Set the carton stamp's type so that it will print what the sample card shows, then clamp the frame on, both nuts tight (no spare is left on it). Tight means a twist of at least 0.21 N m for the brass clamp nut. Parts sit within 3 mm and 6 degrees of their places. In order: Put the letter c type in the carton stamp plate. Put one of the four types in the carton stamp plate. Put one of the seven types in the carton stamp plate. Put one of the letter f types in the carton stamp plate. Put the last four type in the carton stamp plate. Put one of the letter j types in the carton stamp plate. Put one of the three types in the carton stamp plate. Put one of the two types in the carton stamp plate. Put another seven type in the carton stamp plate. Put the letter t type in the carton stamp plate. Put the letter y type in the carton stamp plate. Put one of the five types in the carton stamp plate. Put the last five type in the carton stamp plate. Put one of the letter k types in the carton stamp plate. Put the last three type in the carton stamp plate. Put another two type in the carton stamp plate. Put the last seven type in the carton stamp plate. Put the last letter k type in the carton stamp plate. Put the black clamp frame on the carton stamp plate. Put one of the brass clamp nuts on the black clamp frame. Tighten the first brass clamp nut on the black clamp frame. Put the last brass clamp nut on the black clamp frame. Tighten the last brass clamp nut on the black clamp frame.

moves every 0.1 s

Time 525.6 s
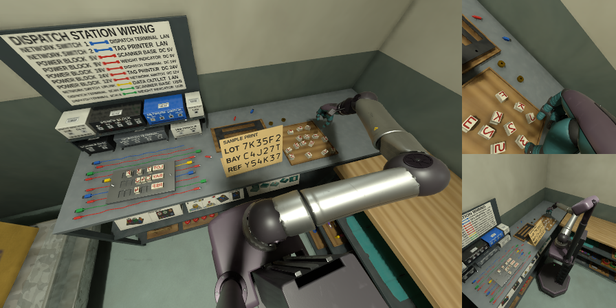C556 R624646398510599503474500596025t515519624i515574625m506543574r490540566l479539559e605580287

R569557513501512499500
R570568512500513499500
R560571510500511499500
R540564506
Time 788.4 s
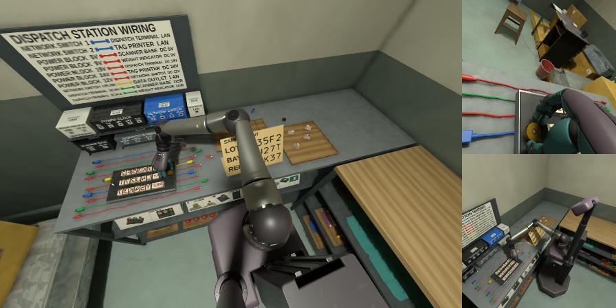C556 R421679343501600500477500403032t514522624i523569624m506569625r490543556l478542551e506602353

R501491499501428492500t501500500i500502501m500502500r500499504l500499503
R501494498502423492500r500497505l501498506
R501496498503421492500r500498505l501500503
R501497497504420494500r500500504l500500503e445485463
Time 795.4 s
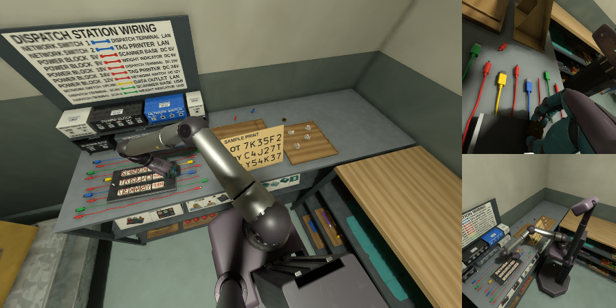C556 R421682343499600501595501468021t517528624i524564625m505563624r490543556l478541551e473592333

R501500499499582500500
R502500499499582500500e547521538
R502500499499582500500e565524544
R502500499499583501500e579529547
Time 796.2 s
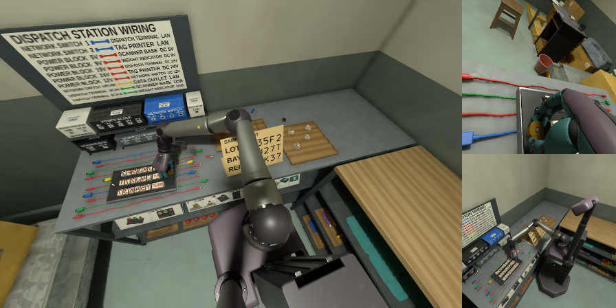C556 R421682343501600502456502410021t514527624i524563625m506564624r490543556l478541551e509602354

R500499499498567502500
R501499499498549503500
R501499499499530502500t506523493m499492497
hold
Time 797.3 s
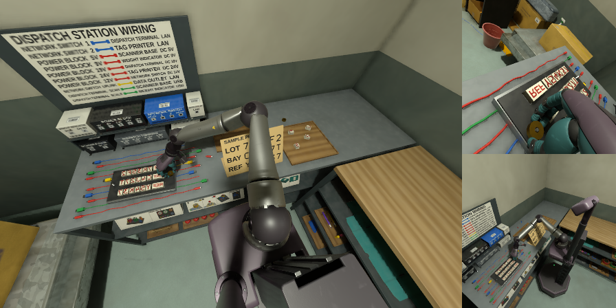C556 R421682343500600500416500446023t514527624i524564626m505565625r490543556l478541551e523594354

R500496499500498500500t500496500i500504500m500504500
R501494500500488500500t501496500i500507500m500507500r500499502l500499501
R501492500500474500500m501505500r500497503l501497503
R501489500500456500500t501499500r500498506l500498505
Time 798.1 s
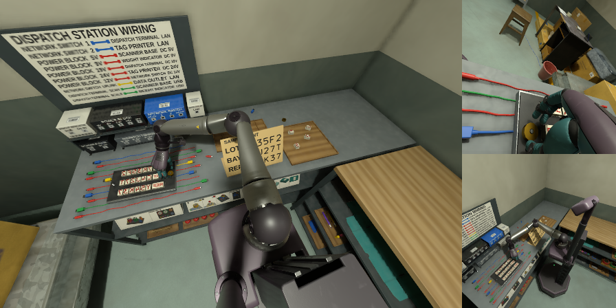C556 R421678343499600501485501401034t515522624i524571625m506571625r490540562l479539557e508605354

R502499499499424499500r500500502
R502499499500424499500r500500502l500500502
R502499499500424499500r500500502
R501498499501423498500r500500502e445485467
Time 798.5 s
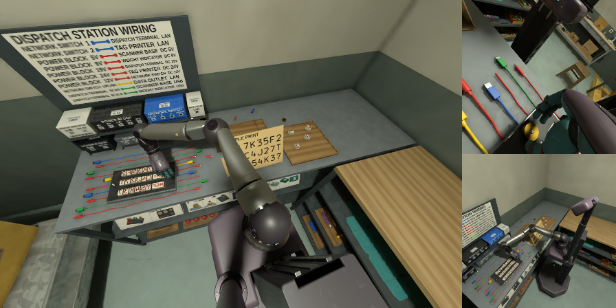C556 R421678343498600500560501420034t515522624i523571625m506571625r490540565l479539559e489607347

R501498499501423498500e454470466
R501498500501423498500e462459466
R501497501501423498500
R501498501501423499500
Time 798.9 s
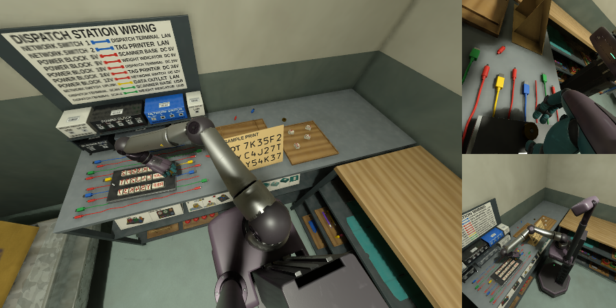C556 R421678343499600500599501489034t515522624i523571625m506571625r490540566l479539559e477597338

R501498501501424499500
R501498501501424499500
R501498500501424499500
R501499500501423499500
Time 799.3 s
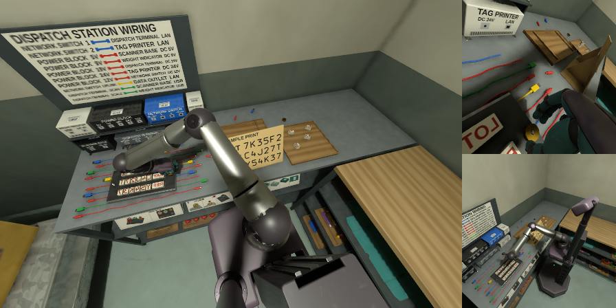C556 R421678344499600500577501564034t515522624i523571625m506571625r490540566l479539559e478586336

R501499499501423499500
R501499499501423499500
R502499498501424500500
R502499498500424500500
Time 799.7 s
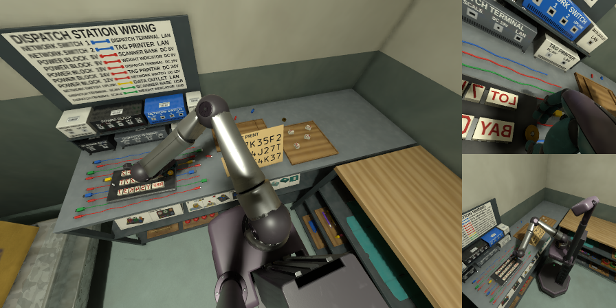C556 R421678344500600500517500599034t515522624i523571625m506571625r490540566l479539559e488576338

R502501497500424500500e555480515
R502503497500424500500
R502506497500425500500
R502508498500434501500e543498512
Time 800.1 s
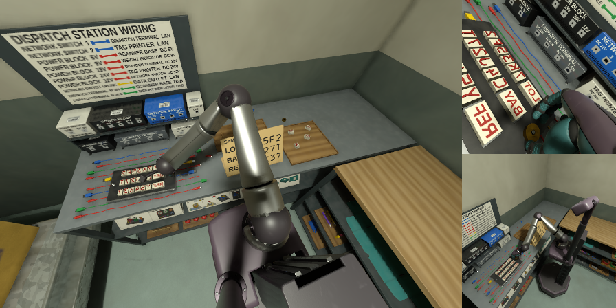C556 R420679343501600500441500581034t515522624i523571625m506571625r490540566l479539559e504570341

R502509498500445501500e530500508
R501507499500464502500
hold
hold
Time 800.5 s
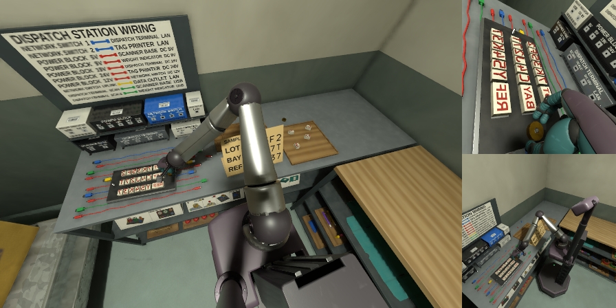C556 R421681343500600501410500544034t515522624i523571625m506571625r490540566l479539559e511570343

hold
R501499500
R501499500500500500500
hold
hold
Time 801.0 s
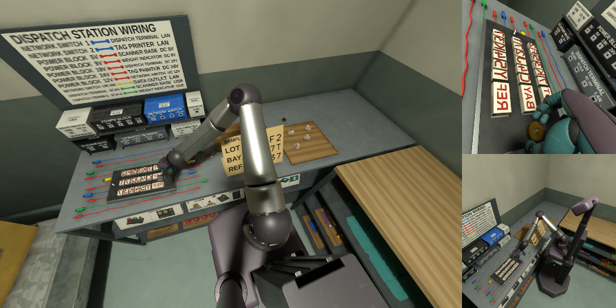C556 R420681343500600501410499543034t515522624i523571625m506571625r490540566l479539559e512570343

hold
Rt500505500i500495500m500496501
R502500500
Rt500505500i500495500m500495500
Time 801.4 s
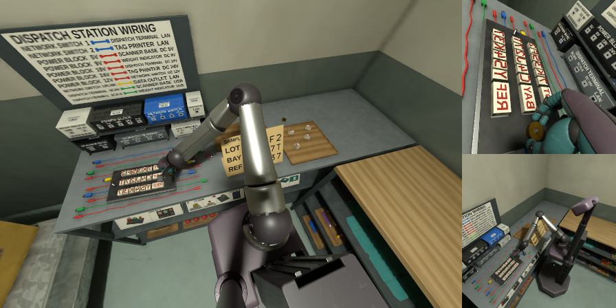C556 R420681343500600501410500543029t515524625i523568625m506568626r490540566l479539559e512570343

R501501500t500499500i500495500m500494500
Rt500504499i500499499m500498499
Rt501511497i500496498m500496498r500500498l500501499
Rt502521495i499493498m500494497r500500497l501500497
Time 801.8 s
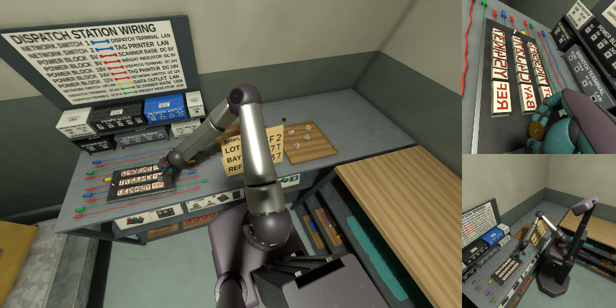C556 R421682343500600501410500543023t515526624i524564624m506564625r490540565l478539558e512571344

R501499499500502500500t502523493i499491498m500492497l501501497
R501499500500512500500r500500497
R501499500500526500500t502523493i499490497m499491497r500500497l500500498
R501499500500545500500l500500498
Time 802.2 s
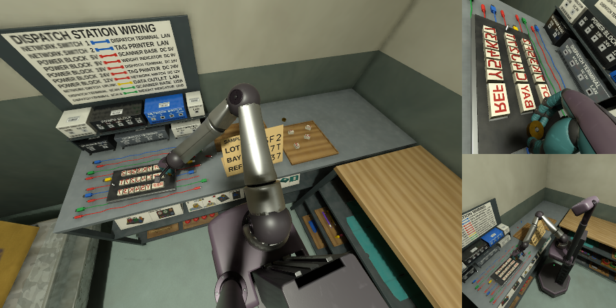C556 R421682343500600500414500551022t515527624i524564625m506564625r490540561l479540556e511571344

R501499500500560500500i498490497r500500497l500500498e463515497
R501499500500571501500
R501499500501576500500r500501497l500501498
R502499500501578500500
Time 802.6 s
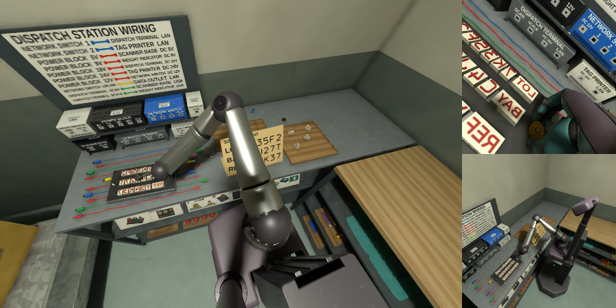C556 R421682344499600499473501596021t514527624i524563625m505563624r490541558l479540553e499576343

R502499500501578499500e445528486
R502499499501578499500r499501499l500501499
R502499499501578499500
R502499499501578499500
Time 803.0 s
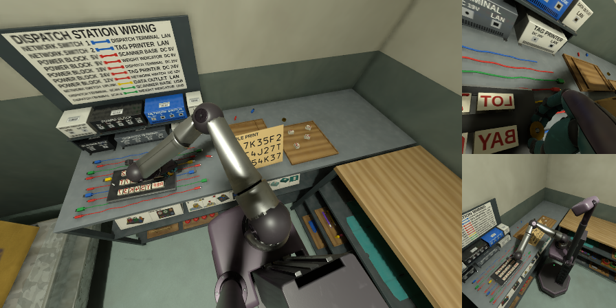C556 R421682344499600500552501586021t513527624i523563625m505563625r490542557l478542552e484584339

R502499498500578499500t506523493m501492497r500501499l500500499
R502499498500579499500
R502500498500579499500e482531495
R502499498500579499500
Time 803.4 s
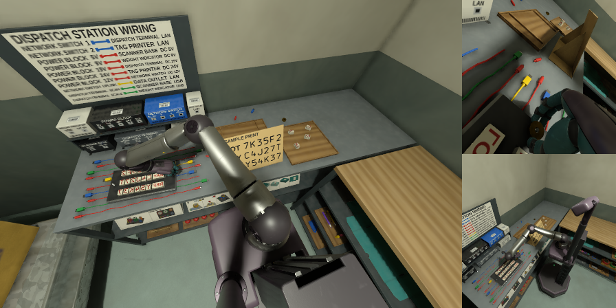C556 R421682343499600500598500520021t514527624i524563625m506564625r490542556l478542551e476594337

R501499499500578500500
R501499499500578500500
R501499499499578500500
R501499499499578500500
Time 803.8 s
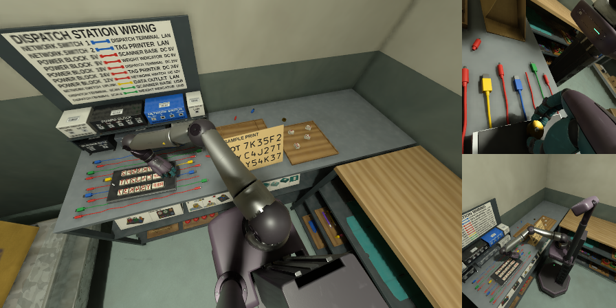C556 R421682343500600501582501443021t515527624i524564625m506564625r490542556l478542551e477601339

R501499500499579500500
R502499500499579500500e557506533
R502499500499579500500e569506534
R502500500499579501500e577508533
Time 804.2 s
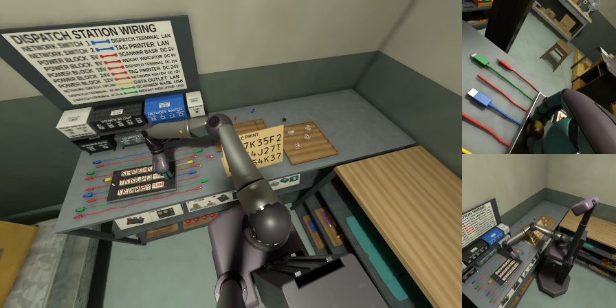C556 R421682343500600501515501401021t515527624i524564625m506564625r490542556l478542551e492603348

R501499500499577501500e579505527
R501499500499570501500
R501499500499561502500
R501499499499553502500
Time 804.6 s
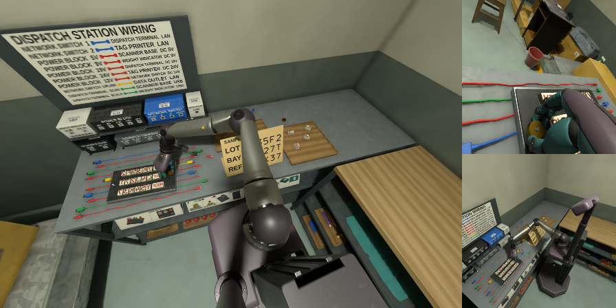C556 R421683343501600501446501416019t516530624i524563625m506563625r490543556l478542551e513602354

R501499499499547502500t504522493i498489497m499490497r500501500
R501499499499542501500
R501499499499538501500i498488496m499490496
R501499499500534501500t503521493i498488496m500491496
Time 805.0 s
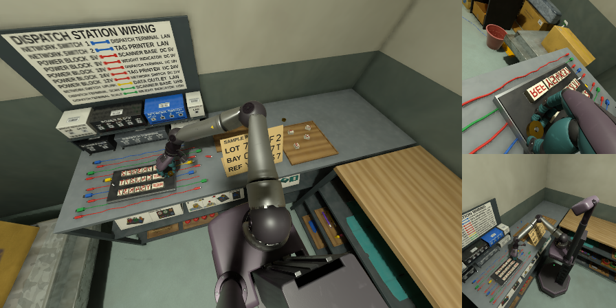C556 R421682343500600500418500443020t516528624i524564625m506563625r490543556l478542551e521594354

R501500499500531501500t503521493i498489496
R501500499500528500500t502520494i498490497m500492497
R501500499500524500500t503520494
R501500499500517500500
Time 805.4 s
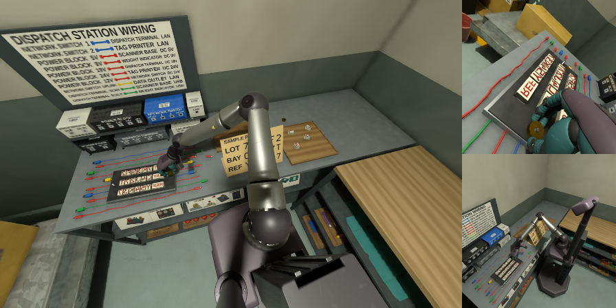C556 R421682343500600500404499473021t514528624i524564625m506564626r490543556l478542551e520583351

hold
Rt505519494
Rt506519494i498491497
hold
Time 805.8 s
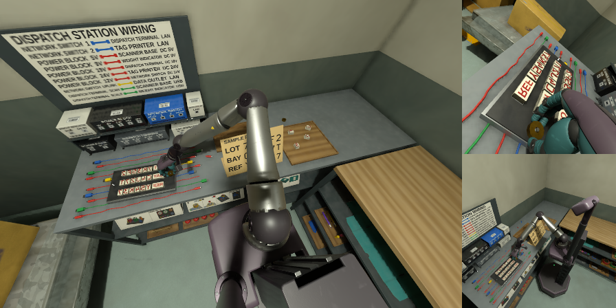C556 R421682343499600500402499479022t514527624i524564625m506564626r490543556l478542551e519579349

R501499500500501499500t506520494m500491496
Rt506522494i498490497m500490496
Rt506522493
Rt505517495i499492498m500492497
R501499499t501506499i499497499m500497499
Rt500499500i500501500m500501500
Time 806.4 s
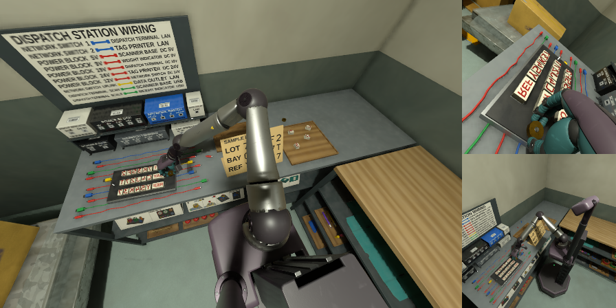C556 R421682343500600500402500479022t514527624i524564625m506564626r490543556l478542551e519579349

Rt500497500i500503500m500503500
R501499499500498500500t500495500i500505500m500505500
R501499499500488500500t501495500i499506500m500507500r500498503l500499504
R501498499501475500500t501498500m500507500r500499503l500499503
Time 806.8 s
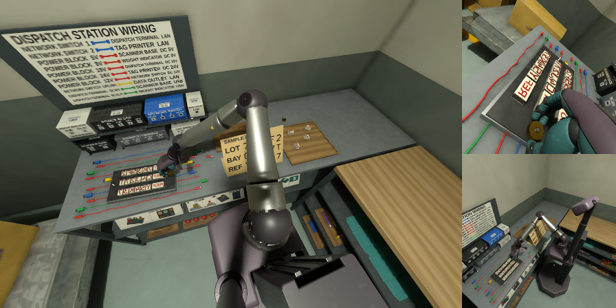C556 R421682343500600500402500478030t514523625i524568625m506567625r490543556l478541551e519580349

R501499499501457500500i500502500m500507500r500498506l501498505
R501499499500441500500r500499503l500500503
R501500499500431500500m500506501l500500503
R501500499499428500500r500500502l500500502
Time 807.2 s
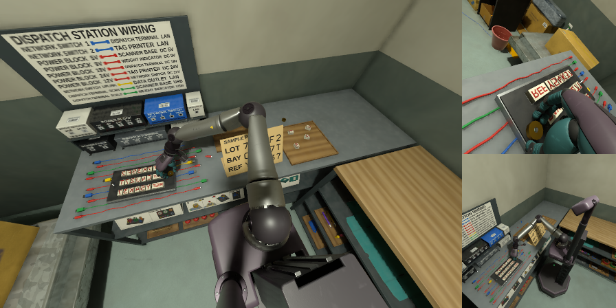C556 R421682343500600501427501432034t515522625i524571626m506571624r490541561l478540556e520597355

R501500499499434500500
R501499499499445500500r500500502l501500501
R502498499499463499500m500498500r500500502l501500501
R502498499m500497500r500500502
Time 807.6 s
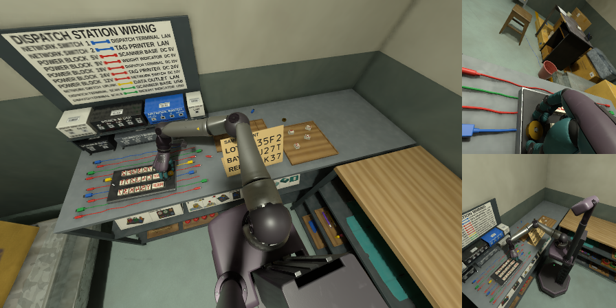C556 R421682343499600501479500402036t515522625i524571626m506575625r490541564l479540558e507607354

Rm500497500l500499501
Rr500499501
R501500499500499500500
hold
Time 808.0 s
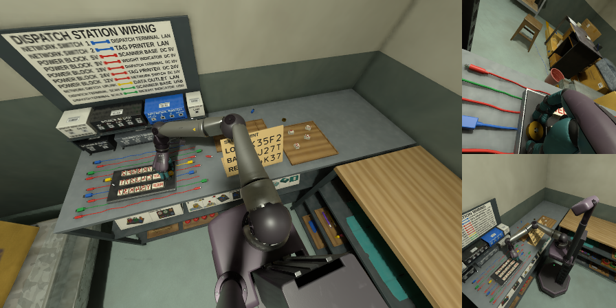C556 R421682343500600500487500401035t515522625i524571626m506572625r490540566l478539559e504607353

Rt500506500i500494500m500494500
R501500500500501500500t500504500i500497500m500498500
R501500500500502500500t501517496i499492498m500493498r500501499l501501499
R501501500t503529490i498487496m500487495r500500497l501500497
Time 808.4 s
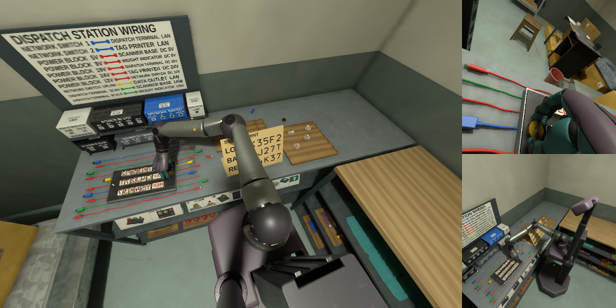C556 R421682343500600500486500401023t515528624i523566625m506566624r490540565l479539559e504608353

Rt504538483i498482494m499483493r500500497l501500497
Rr500500497l501500497
Rt504537483i497481493m500484493r500500497l501500498
Rr500500497l500500498
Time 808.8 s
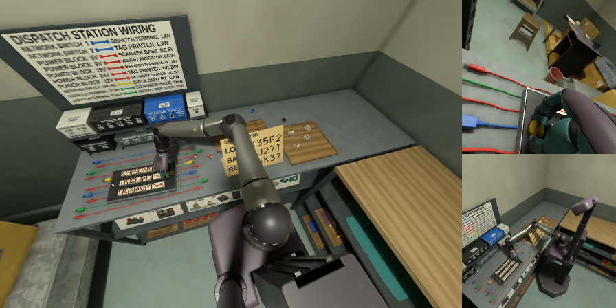C556 R421682343500600500485500401020t515529624i524565625m506565624r490540561l479539555e504608353

Rr500500497l500500498
Rl500500498
R501500498500501500500r500501498l500501498
R501500498500506500500
R501500498500512500500
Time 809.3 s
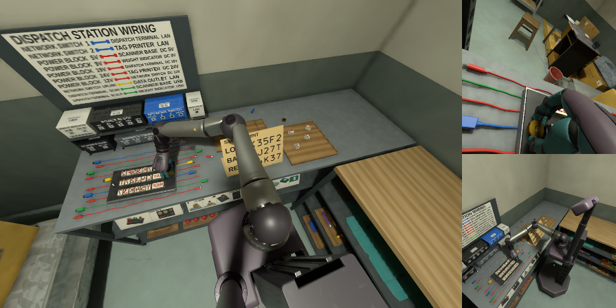C556 R421682343500600500484500401021t515529624i523565625m507565624r490541558l479540552e505608353

R501500498500517501500t505537483r499501498l500501499
R500500498500520501500
R500499498500521501500
R499499498499522500500r500502499l500501499
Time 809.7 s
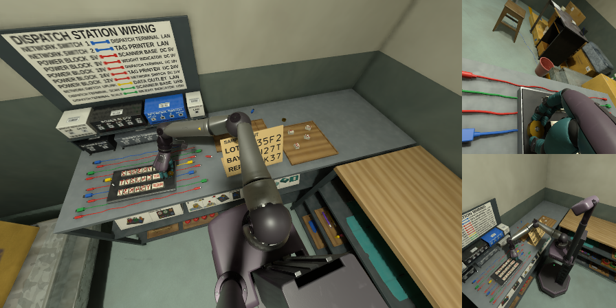C556 R421682343500600501466501406020t512529624i524564624m507565624r490541556l478541551e510606354

R499499498499522501500
R499499499500523501500t509537483i497483494
R499499499500522501500
R499499499500523500500t511537483m498483493
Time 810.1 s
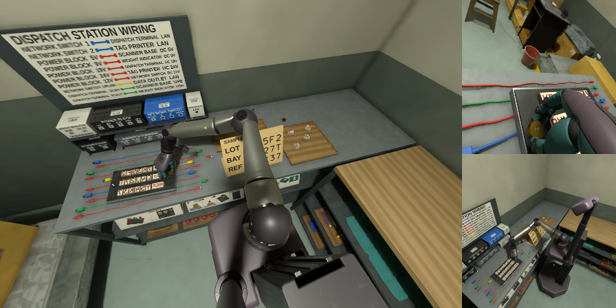C556 R421682343500600500448500414020t511529624i524564624m507565624r490543556l478542551e515604355

R499499499500522500500
R498499499500522501500
R498500499500516501500t513537483
hold
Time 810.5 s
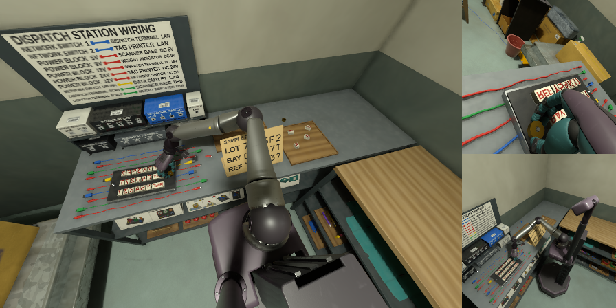C556 R421682343501600500431500428020t510529624i524564624m505565624r490543556l478542551e520600355

hold
Rt514538482i497483494
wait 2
R498499499t508520494i498491498m500491497
Rt499500500i499500500m500499500
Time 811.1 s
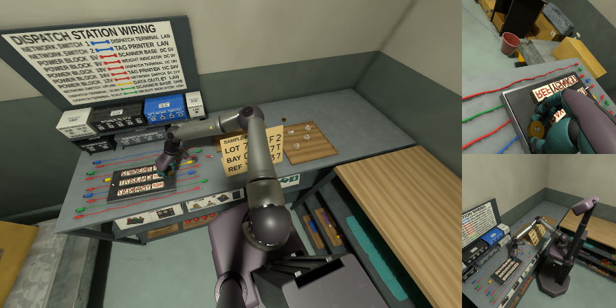C556 R421682343500600500427500431021t510529624i524564625m505565625r490543556l478542551e520599355

R498498499t500498500i500502500m500502500
Rt500497500i500504500m500504500
Rt502494500i500506500m500508500r500499502l500499501
R501499498500501500500t504495500i500506500m500509501r500496503l501497503
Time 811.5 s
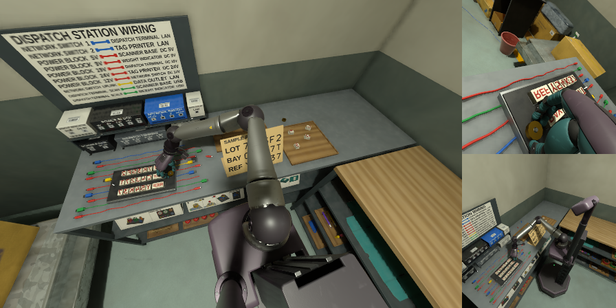C556 R420682343500600500427500432031t511523624i524569625m505568624r490542557l478541551e520599355

Rt504497500i500503500m501510501r500499505l500499504
R501500499t503500500m501510502r500499504l500499503
Rr500501505l501499506
Rm501509502
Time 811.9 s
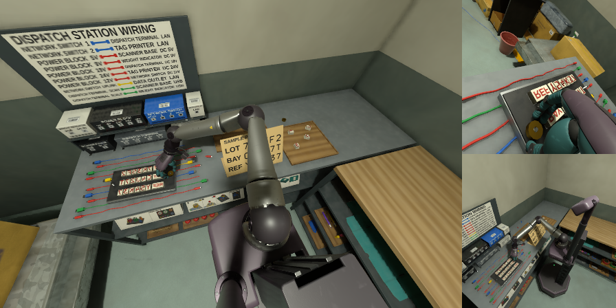C556 R421682343500600500426500432035t514522624i524571625m506572624r490541563l479539557e520599355

Rm501509502r500500503
Rm501509503r500500502
R500500498t500498500i499503500m500512502
R500496498m500513502r500499501
R499491498m500513502r500499501
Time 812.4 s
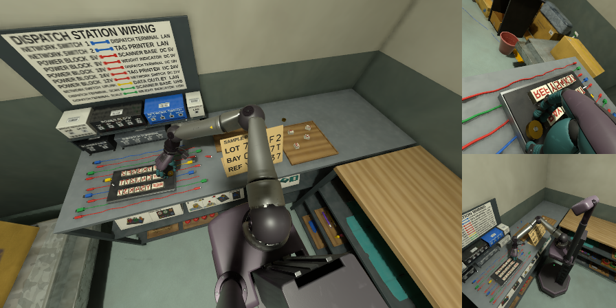C556 R421682343500600500426500432038t514521624i523573625m507574625r490541565l479539559e521599355

R501484499500499500500
R504478502500497500500m499511502
R516478509500490500500
R531483519500482500500m500494499
